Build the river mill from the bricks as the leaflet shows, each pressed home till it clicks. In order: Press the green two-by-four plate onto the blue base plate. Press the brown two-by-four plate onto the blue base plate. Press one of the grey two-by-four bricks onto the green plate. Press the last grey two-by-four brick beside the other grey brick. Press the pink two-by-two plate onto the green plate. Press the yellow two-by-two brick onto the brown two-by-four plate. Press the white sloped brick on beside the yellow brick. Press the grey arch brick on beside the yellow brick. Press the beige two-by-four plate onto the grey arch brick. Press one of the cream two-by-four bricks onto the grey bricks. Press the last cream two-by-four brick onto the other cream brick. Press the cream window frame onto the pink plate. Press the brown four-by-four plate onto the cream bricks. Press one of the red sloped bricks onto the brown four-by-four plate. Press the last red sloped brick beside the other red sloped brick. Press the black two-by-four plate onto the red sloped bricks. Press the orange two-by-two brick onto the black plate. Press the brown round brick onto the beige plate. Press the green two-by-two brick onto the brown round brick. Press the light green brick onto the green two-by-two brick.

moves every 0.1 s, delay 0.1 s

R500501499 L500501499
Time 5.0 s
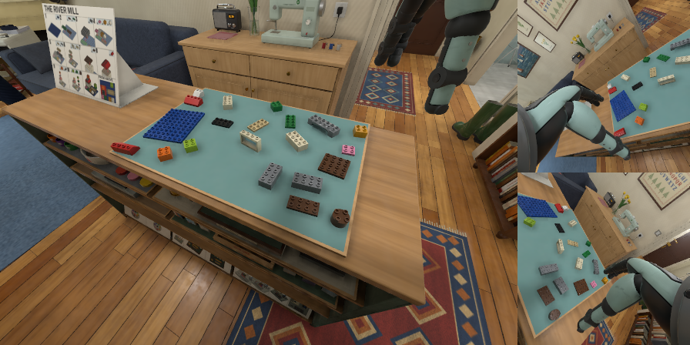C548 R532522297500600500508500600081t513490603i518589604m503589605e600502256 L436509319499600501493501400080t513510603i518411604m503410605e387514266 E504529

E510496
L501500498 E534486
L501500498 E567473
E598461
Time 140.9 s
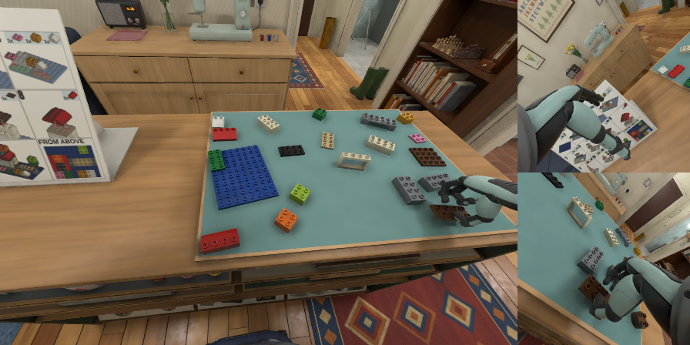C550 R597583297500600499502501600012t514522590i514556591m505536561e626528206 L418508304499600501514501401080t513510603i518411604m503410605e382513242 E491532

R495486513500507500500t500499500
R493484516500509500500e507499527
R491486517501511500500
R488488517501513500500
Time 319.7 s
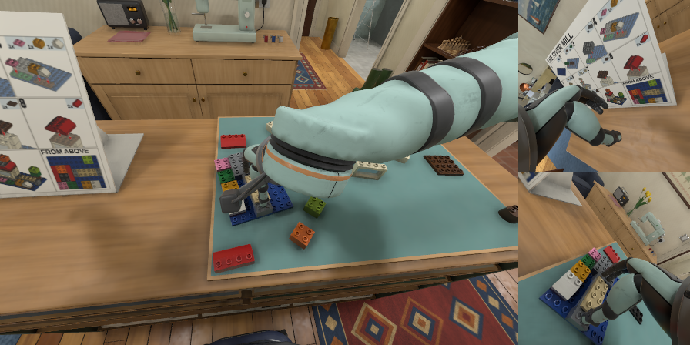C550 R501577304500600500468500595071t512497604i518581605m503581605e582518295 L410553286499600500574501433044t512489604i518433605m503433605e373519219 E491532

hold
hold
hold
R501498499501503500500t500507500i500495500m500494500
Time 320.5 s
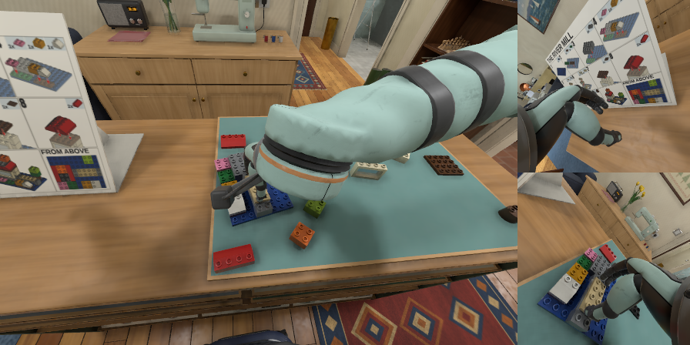C550 R501576304499600501476499597050t512508604i518571605m503570605e580517295 L410553286499600500574501433044t512489604i518433605m503433605e373519219 E491532

R501499499501503500500t501513499i500492499m500496499
Rt500502500i500496500m500497500
Rt500506500i500495500m500496500
Rt501515497i500489498m500492499
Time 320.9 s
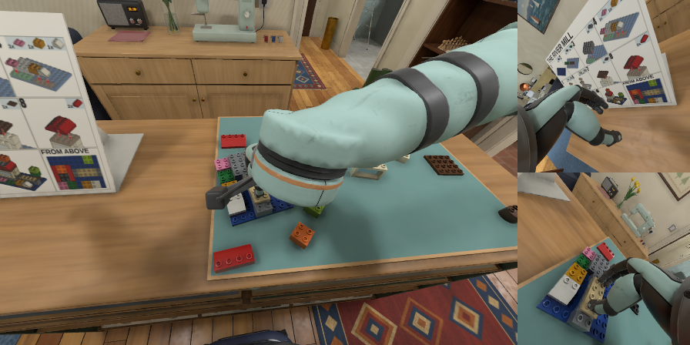C550 R501576304499600502480498598035t513517604i518564605m503565605e578516295 L410553286499600500574501433044t512489604i518433605m503433605e373519219 E491532

Rt500498500i501500500m500499500
Ri500502500
hold
R501500499
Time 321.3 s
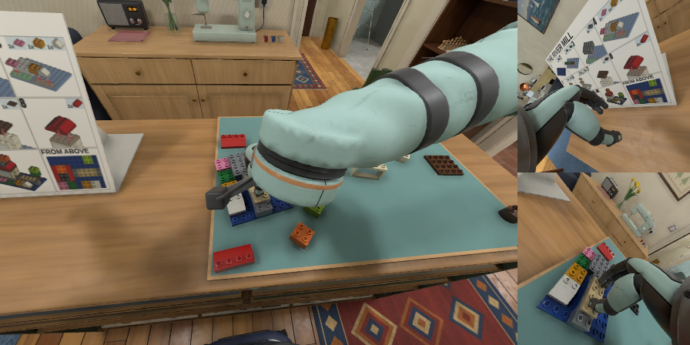C550 R501576304499600502480498598030t513520604i518561605m503562605e578516295 L410553286499600500574501433044t512489604i518433605m503433605e373519219 E491532

R501502499
R501502499
R501503499
R501504500
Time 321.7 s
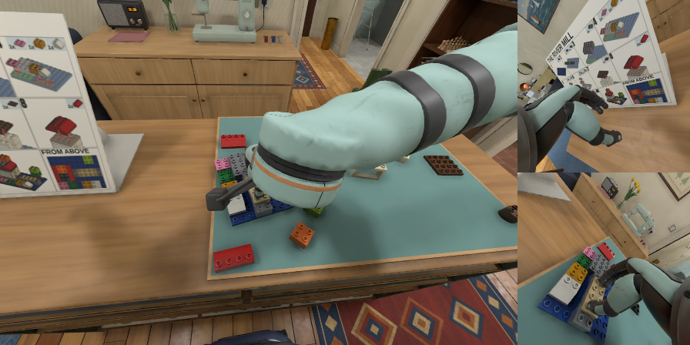C550 R501576304499600502480498598036t513515604i518563605m503564605e578516295 L410553286499600500574501433044t512489604i518433605m503433605e373519219 E491532

R501506500
R501507500t500499501m500501501
R502508500
R502509499
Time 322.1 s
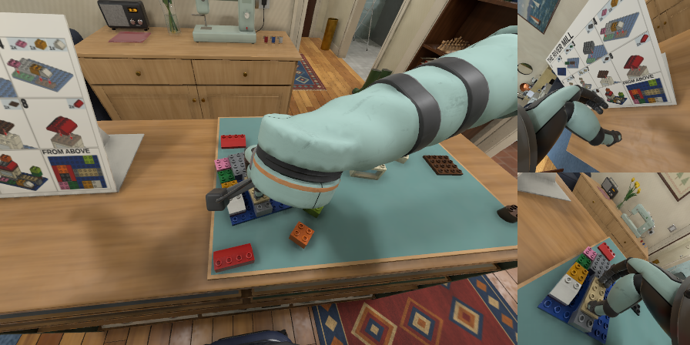C550 R501577305499600503480497598036t513515604i518563605m503563604e578517296 L410553286499600500574501433044t512489604i518433605m503433605e373519220 E491532

hold
R502509500m500501502
hold
hold
